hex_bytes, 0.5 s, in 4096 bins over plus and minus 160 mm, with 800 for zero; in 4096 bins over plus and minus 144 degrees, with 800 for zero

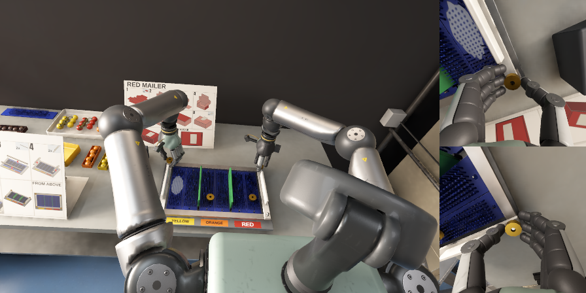R 262 761 715, 0 100 -6, 37 5 93, 26, tips 0 -22 145, 23 19 147, 0 22 147, -23 20 146. L -131 763 712, 0 100 -7, -89 3 46, 26, tips 0 22 145, 23 -20 146, 0 -21 147, -23 -19 146. Base. Camera 806, 7 68 73, 99 -11 0

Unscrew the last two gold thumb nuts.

7EA7F38067FE7FC649F048009797288007387A580071F79C8007367B28078088048027FF646F0C8006516FD8008F27998008F57908008E779A800800800
